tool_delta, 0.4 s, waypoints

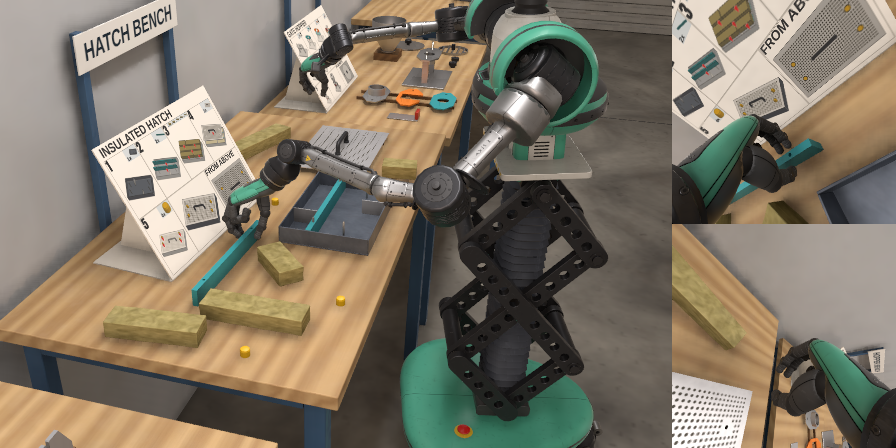R -46 694 2060, 15 93 34, -83 -7 55, 26, tips 15 26 124, 24 67 125, 7 67 125, -10 40 66, -21 39 59. L -180 799 1416, -4 99 -16, 97 0 -26, 26, tips 15 -26 124, 23 -68 125, 6 -67 125, -10 -40 63, -22 -40 57. Base. Camera 831, 1 48 88, 100 -1 0

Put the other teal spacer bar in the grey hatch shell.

R500500500500500500499t500500500i500500500m500500500r500500500l500500499 L495500477500500500501t500500499i500499500m501500501r500500503l501500502
